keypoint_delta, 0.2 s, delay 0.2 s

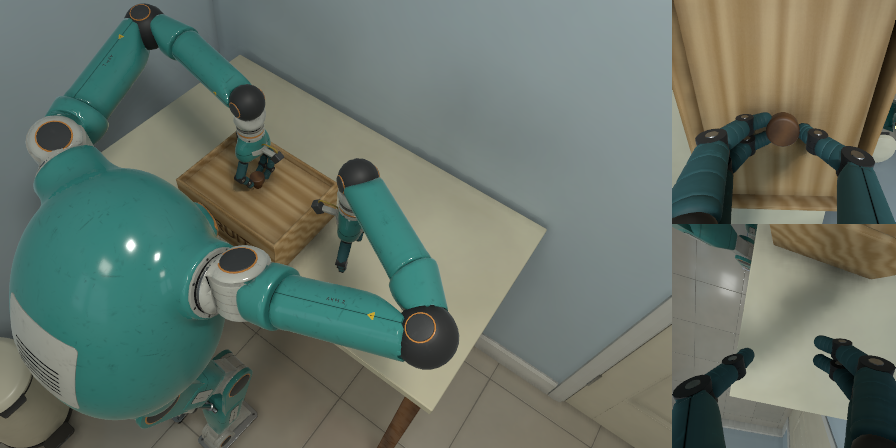R 81 943 588, 0 100 0, 30 -1 95, 65, tips 0 -42 145, 12 41 146, -12 41 146. L -133 989 813, 1 100 -1, -61 0 -79, 25, tips 0 22 145, 12 -21 146, -12 -20 146. Base. Camera 1135, 5 82 57, 100 -6 0

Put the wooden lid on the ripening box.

R500500500499499496502499505t500500500i500500500m500500500 L500499500491501488510501513t500510500i500490500m500490500
